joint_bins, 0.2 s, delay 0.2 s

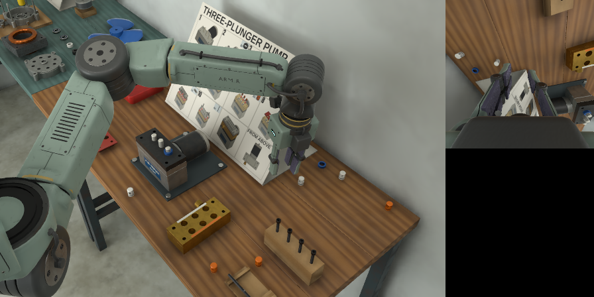R joints -47 108 90 94 -102 -94 55, 761 16 109, 2 13 -99, -98 21 1, 32. Torso joints 618. Base. Camera 258 -492 826, 41 60 -69, 82 -57 -1

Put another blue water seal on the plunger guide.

153 122 136 84 133 129 159 69 127 128 128 128
